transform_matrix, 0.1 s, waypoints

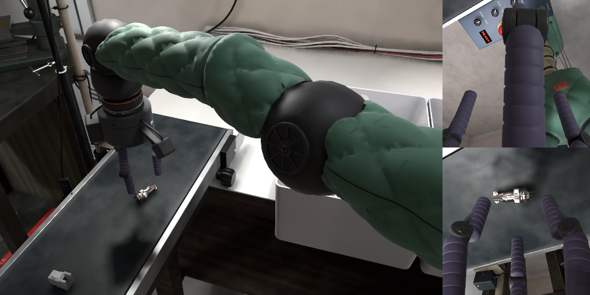R 677 -520 130, 0 0 -100, -12 99 0, 57. L 571 -23 426, 0 0 -100, 0 -100 0, 102. Camera 351 -73 619, 27 -73 -63, -94 -33 -2
right matrix: -0.993 -0.120 0.000 0.677 -0.120 0.993 -0.001 -0.520 0.000 -0.001 -1.000 0.130; gripper: 0.057
left matrix: 1.000 -0.001 -0.002 0.571 -0.001 -1.000 0.002 -0.023 -0.002 -0.002 -1.000 0.426; gripper: 0.102

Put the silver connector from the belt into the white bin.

right matrix: -0.988 -0.153 -0.003 0.672 -0.153 0.988 0.001 -0.522 0.002 0.002 -1.000 0.122
left matrix: 1.000 -0.001 0.000 0.571 -0.001 -1.000 0.001 -0.023 0.000 -0.001 -1.000 0.426
